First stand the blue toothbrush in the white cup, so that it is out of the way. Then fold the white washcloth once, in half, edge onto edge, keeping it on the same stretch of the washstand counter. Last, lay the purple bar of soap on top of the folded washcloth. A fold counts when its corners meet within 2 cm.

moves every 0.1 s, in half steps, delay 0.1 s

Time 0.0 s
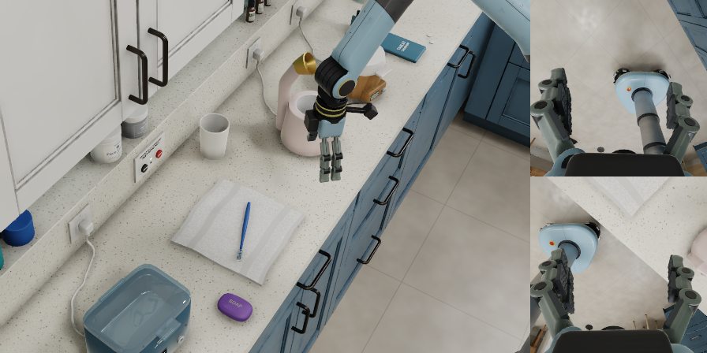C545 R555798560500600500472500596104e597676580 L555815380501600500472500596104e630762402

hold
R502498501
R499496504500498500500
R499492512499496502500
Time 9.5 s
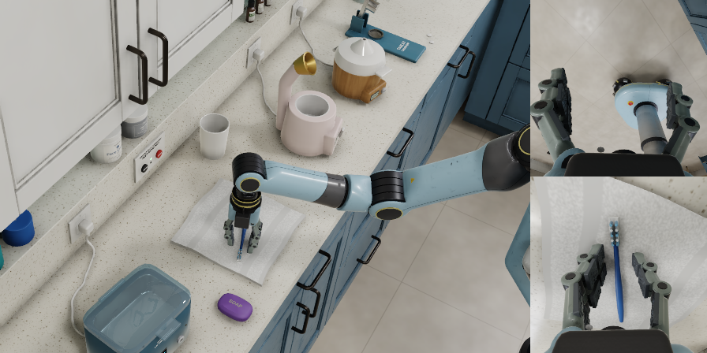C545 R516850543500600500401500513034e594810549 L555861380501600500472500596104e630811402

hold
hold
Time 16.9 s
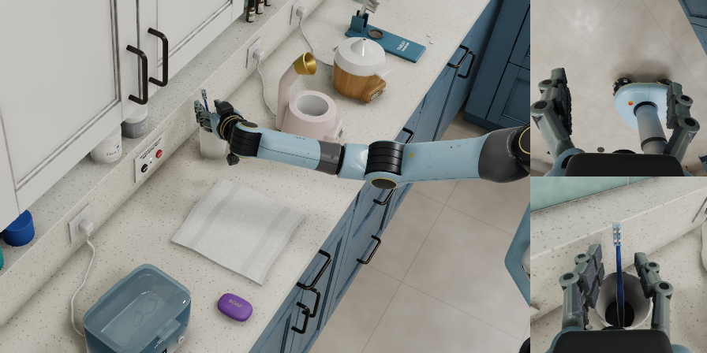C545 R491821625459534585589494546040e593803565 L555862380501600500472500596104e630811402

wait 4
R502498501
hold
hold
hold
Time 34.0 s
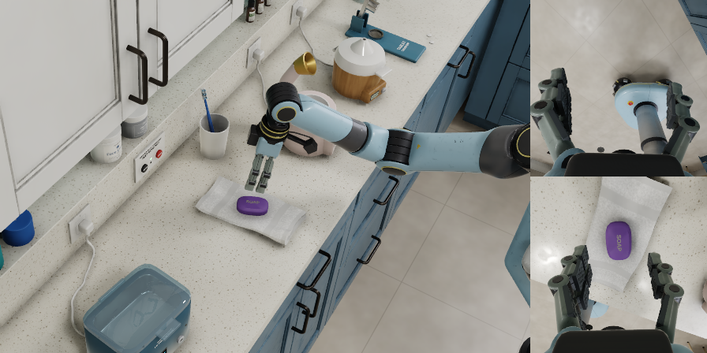C545 R522822570482598501505500600068e601804578 L555862380501600500472500596104e630811402

hold
hold
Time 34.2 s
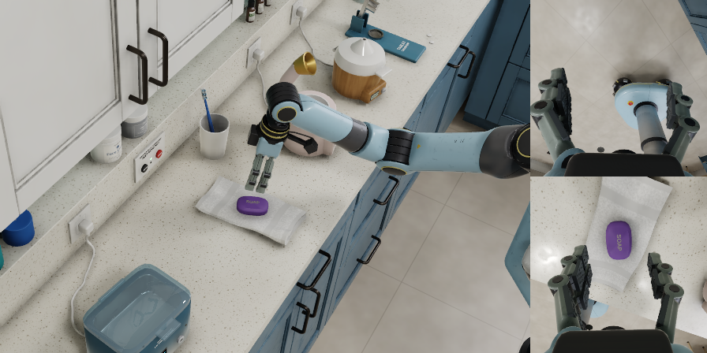C545 R522822570482598501505500600068e601804578 L555862380501600500472500596104e630811402

hold
hold
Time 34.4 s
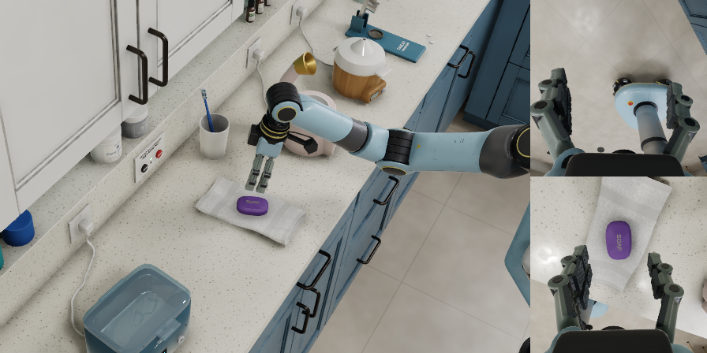C545 R522822570482598501505500600068e601804578 L555862380501600500472500596104e630811402

hold
hold
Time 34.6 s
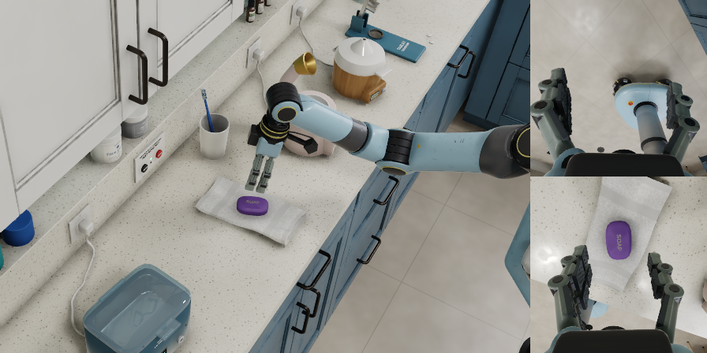C545 R522822570482598501505500600068e601804578 L555862380501600500472500596104e630811402

hold
hold
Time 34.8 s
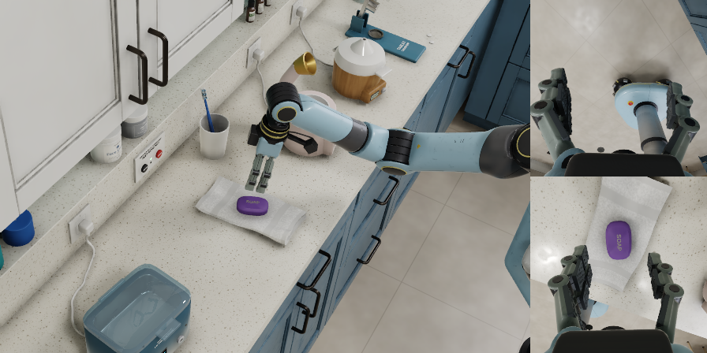C545 R522822570482598501505500600068e601804578 L555862380501600500472500596104e630811402

done
